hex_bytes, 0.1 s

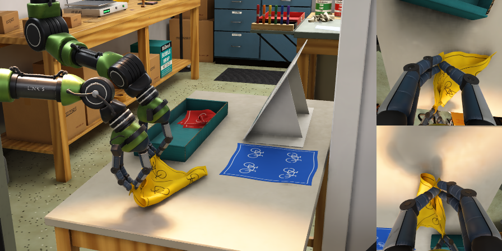R -144 556 1156, 0 100 0, -98 0 22, 0, tips 0 -8 146, 12 5 146, -12 4 147. L -100 554 1351, 0 100 0, 98 0 -22, 0, tips 0 8 145, 12 -3 147, -12 -4 147. Base. Camera 621, 0 34 94, 100 1 0

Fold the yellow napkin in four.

8147BF7538047FF828FFF8008008008008008008008008007EA85873E7FE800821FFF800800800800800800800800800800800800
